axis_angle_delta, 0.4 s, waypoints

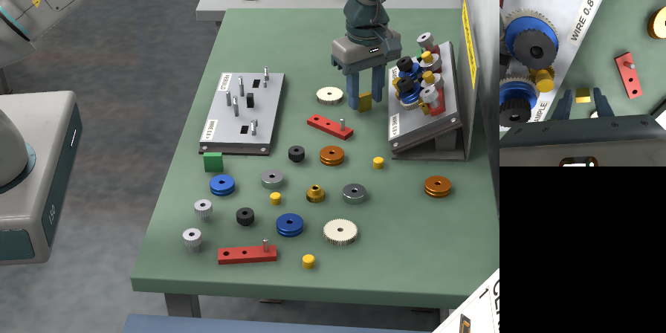R 675 216 26, 0 1 -100, -91 -42 0, 37. Base. Camera 502 -984 790, -3 80 -60, 100 -2 -7

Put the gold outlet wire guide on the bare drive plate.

position: 0.0 0.0 -0.1; rotation: -0.10 -0.68 0.73 0.1; gripper: 1.4
base: 0.0 0.0 0.0
